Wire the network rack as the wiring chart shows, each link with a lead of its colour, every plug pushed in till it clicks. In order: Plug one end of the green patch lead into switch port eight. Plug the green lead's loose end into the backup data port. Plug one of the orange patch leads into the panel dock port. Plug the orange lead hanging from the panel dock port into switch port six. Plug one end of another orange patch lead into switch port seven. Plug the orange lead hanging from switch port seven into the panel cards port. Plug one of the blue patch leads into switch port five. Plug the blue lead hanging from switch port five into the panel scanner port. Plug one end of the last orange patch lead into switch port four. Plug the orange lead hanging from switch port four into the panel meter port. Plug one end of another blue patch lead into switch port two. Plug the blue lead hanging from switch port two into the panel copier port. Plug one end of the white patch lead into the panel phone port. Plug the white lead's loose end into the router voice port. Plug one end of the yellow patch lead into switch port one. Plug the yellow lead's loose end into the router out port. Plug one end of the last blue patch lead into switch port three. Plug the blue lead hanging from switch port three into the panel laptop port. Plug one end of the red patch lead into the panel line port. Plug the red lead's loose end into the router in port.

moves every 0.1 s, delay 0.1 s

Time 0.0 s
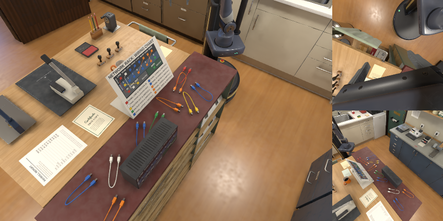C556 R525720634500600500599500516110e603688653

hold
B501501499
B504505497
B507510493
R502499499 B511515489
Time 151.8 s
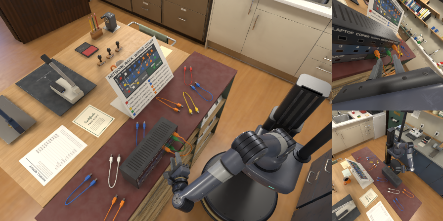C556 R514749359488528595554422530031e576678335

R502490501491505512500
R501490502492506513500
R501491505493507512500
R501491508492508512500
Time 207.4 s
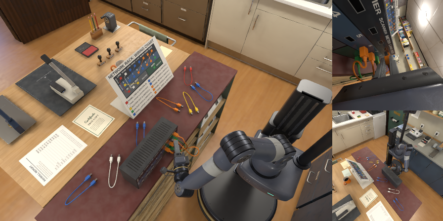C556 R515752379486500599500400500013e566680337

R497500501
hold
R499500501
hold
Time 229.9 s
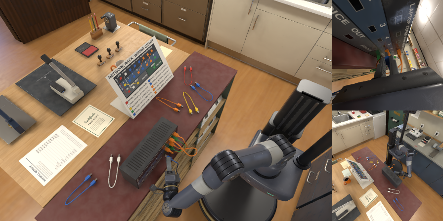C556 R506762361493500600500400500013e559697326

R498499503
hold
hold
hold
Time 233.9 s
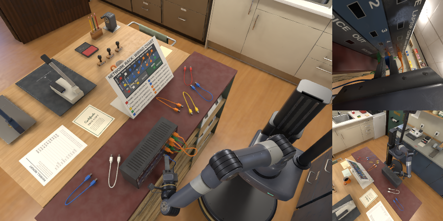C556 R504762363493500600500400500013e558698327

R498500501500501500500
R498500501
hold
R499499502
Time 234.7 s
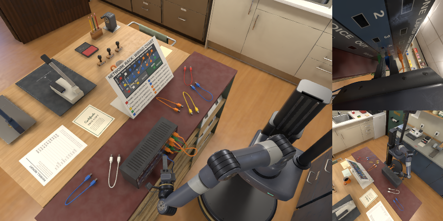C556 R502763363495500600500400500013e557700328

R500499502
R499500502
R499500502
R499500502
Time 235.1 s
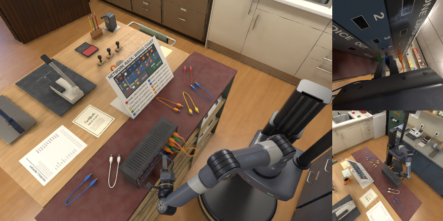C556 R501763364495500600500400500013e556700328

R499500502
R498500503
R498500503
R498499503
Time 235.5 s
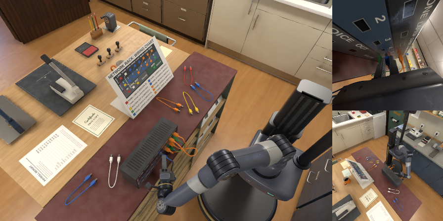C556 R501763364495500600500400500013e556701328

R498499503
R498499504
R497499503
R497499503
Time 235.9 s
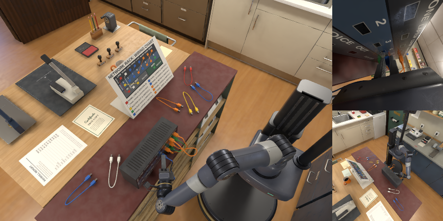C556 R500763364495500600500400500013e556701329

R497500503
R496500504
hold
R496500504
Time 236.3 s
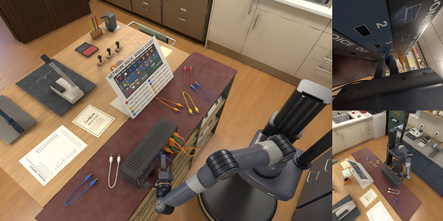C556 R499763364496500600500400500013e555701329

R496499504
R496499505
R496499504
hold
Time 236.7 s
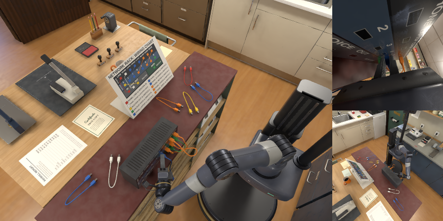C556 R499763365496500600500400500013e555702329

hold
R498500503
R500500501
R502500500
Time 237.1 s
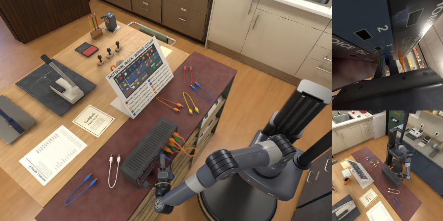C556 R499763365496500600500400500013e555702329

R503500499
R504500499
hold
hold
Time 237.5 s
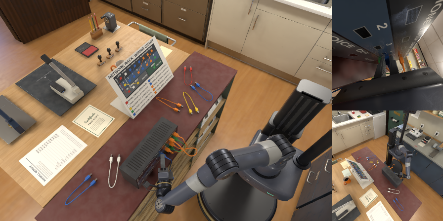C556 R499763365494500600500400500013e556701329

hold
hold
hold
hold
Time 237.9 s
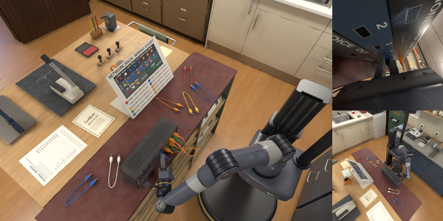C556 R499763365494500600500400500013e556701329

hold
hold
hold
hold
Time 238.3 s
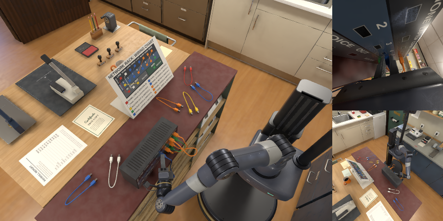C556 R499763365494500600500400500013e556701329

hold
hold
hold
hold
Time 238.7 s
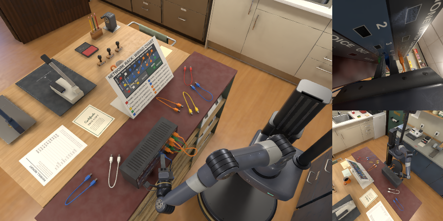C556 R499763365494500600500400500013e556701329

hold
hold
hold
hold
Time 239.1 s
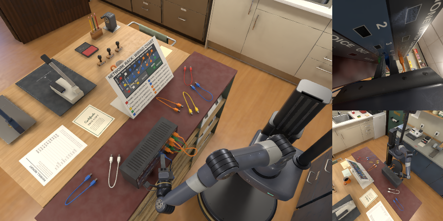C556 R499763365494500600500400500013e556701329

hold
hold
R501499500500500500500
hold
hold
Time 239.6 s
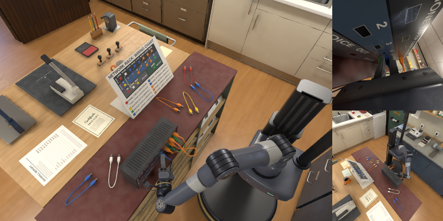C556 R499763365494500600500400500013e556701329

hold
R501499500500500500514
hold
hold
hold
